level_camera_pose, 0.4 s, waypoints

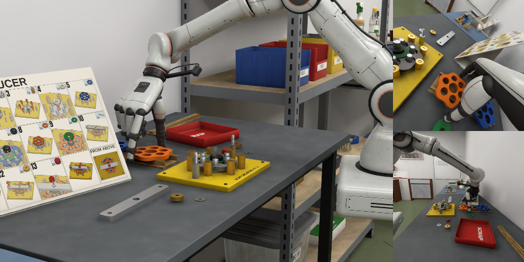R -134 467 1702, 1 100 0, -50 0 -87, 88, tips 22 -8 177, 21 140 178, 9 62 101, -14 58 87, -31 57 78. Base. Camera 501, 0 24 97, 100 0 0
R466617676501600500450500413088t500500500i500500500m500500500r500500500l500500500 B500500500

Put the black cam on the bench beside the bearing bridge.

R466616676501600500450500413088m500500503r500500505l501499505
